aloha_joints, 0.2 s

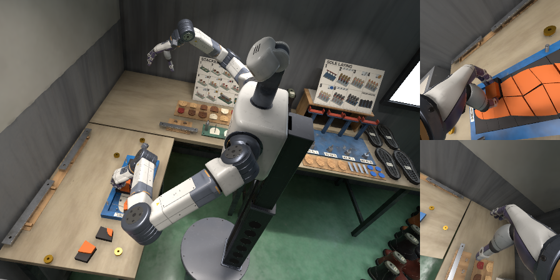R joints 73 62 -43 112 -112 95 -141, 538 -317 432, 0 0 -100, 100 0 0, 96, tips 15 -12 123, 21 106 124, 4 106 125, -13 107 122, -28 104 102. L joints 55 39 -87 107 23 -81 92, 513 149 71, -5 1 -100, -96 -28 4, 34, tips 15 -22 124, 24 -70 125, 7 -71 125, -10 -42 56, -22 -41 51. Torso joints 814. Camera 127 777 1066, 6 -73 -68, -96 -24 16
[0.960, 0.675, -1.522, 1.872, 0.403, -1.419, 1.608, 0.35, 0.015, -0.022, 0.124, 0.024, -0.070, 0.125, 0.007, -0.071, 0.125, -0.010, -0.042, 0.056, -0.022, -0.041, 0.051, 1.265, 1.087, -0.753, 1.958, -1.958, 1.650, -2.459, 1.00, 0.015, -0.012, 0.123, 0.021, 0.106, 0.124, 0.004, 0.106, 0.125, -0.013, 0.107, 0.122, -0.028, 0.104, 0.102, 0.814]

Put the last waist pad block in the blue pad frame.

[0.954, 0.673, -1.524, 1.864, 0.395, -1.412, 1.610, 0.20, 0.016, -0.039, 0.120, 0.023, -0.061, 0.123, 0.005, -0.062, 0.122, -0.010, -0.042, 0.057, -0.021, -0.041, 0.051, 1.265, 1.087, -0.753, 1.958, -1.958, 1.650, -2.459, 1.00, 0.015, -0.012, 0.123, 0.021, 0.106, 0.124, 0.004, 0.106, 0.125, -0.013, 0.107, 0.122, -0.028, 0.104, 0.102, 0.814]
